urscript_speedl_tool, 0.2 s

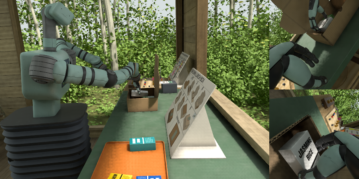R 9 361 1418, 25 97 0, 0 0 100, 53, tips 13 7 105, 18 72 105, 4 72 105. L -186 322 1588, 16 98 -6, -93 17 33, 32, tips 13 -17 105, 17 -62 106, 4 -62 105. Base. Camera 434, -1 24 97, 100 6 0

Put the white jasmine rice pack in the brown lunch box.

speedl(in_tool([0.032, 0.003, 0.129, 0.00, 0.01, -0.04]), a=5) # right
rq_move(135) # right
set_thumb([0.000, 0.000, 0.000]) # right
set_index([0.000, 0.000, 0.000]) # right
set_middle([0.000, 0.000, 0.000]) # right
speedl(in_tool([0.000, 0.000, 0.000, 0.00, 0.00, 0.00]), a=5) # left
rq_move(154) # left
set_thumb([0.000, 0.000, 0.000]) # left
set_index([0.000, 0.000, 0.000]) # left
set_middle([0.000, 0.000, 0.000]) # left
set_base([0.000, 0.000, 0.00])
